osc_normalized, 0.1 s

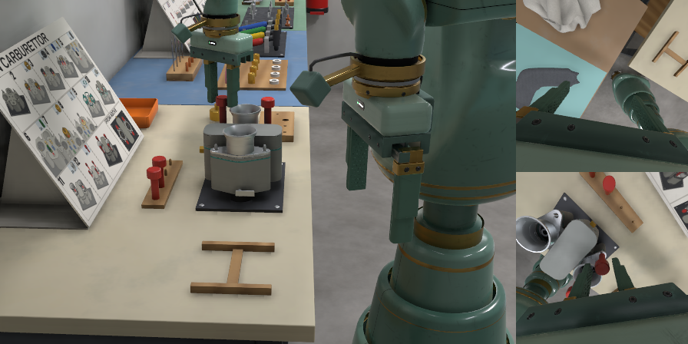R 390 -174 153, 0 0 -100, 65 -76 0, 36. L 335 430 222, 0 0 -100, 0 -100 0, 110. Base. Camera 590 1008 529, -20 -89 -40, -98 22 -1

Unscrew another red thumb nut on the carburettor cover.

[0.000, 0.000, 0.000, -0.001, 0.000, -0.298, 0.34, 0.000, 0.000, 0.000, 0.000, 0.000, 0.000, -1.00, 0.000, 0.000, 0.000]
